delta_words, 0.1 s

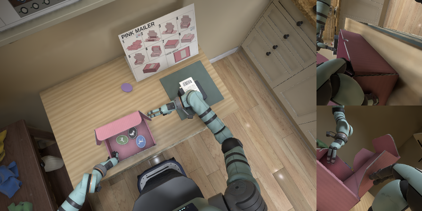R -9 961 216, -59 79 -18, -76 -61 -22, 81, tips 13 -10 103, 18 90 104, 3 89 106. L -240 1036 16, -21 86 47, -91 1 -42, 3, tips 8 -31 104, 17 -46 103, 0 -46 104. Base. Camera 1940, 0 96 27, 100 0 0

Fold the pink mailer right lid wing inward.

R left 2 tipaway 0t500501500i502504498m500501500 L left 2 down 12 tipnear 1 close 3t510463478i499522488m504513493 B500500500
